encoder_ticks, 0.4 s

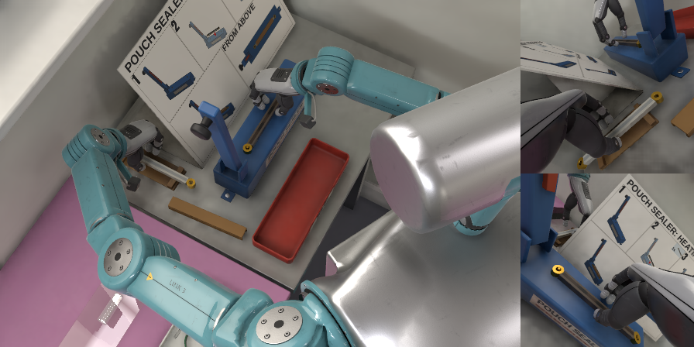R joints 37 14 -42 88 21 -65 16, 538 -54 84, 3 2 -100, 89 46 4, 21, tips 15 29 124, 21 65 125, 4 65 125. L joints 61 23 -61 38 95 -55 -67, 598 207 42, -1 0 -100, -46 89 0, 27, tips 15 -26 124, 21 -68 125, 4 -68 126. Torso joints 340. Base. Camera -54 350 1294, 36 -23 -91, -55 -84 -1
2470,2202,1566,3054,2284,1309,2227,21,15,29,124,21,65,125,4,65,125,2746,2309,1360,2483,3124,1427,1285,27,15,-26,124,21,-68,125,4,-68,126,340,0,0,2048

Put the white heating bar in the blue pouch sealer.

2464,2201,1564,3043,2280,1325,2225,13,15,32,124,21,61,125,4,59,125,2748,2268,1375,2397,3135,1431,1224,21,15,-29,125,21,-67,126,4,-65,126,340,0,0,2048
